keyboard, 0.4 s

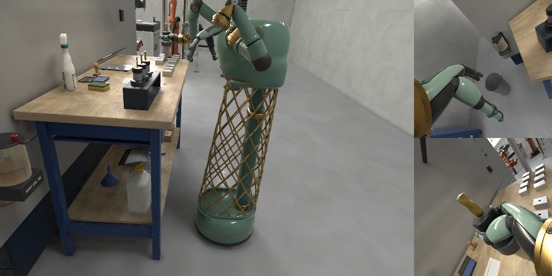R -263 171 1686, -96 4 -29, -28 12 95, 0, tips 12 31 102, 16 44 102, 4 36 96. L -2 156 959, 0 100 0, 86 0 51, 81, tips 13 10 103, 18 -89 104, 3 -89 105. Camera 1334, 3 44 90, 100 -8 0

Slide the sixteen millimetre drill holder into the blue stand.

R> a20 r4 s50 q11
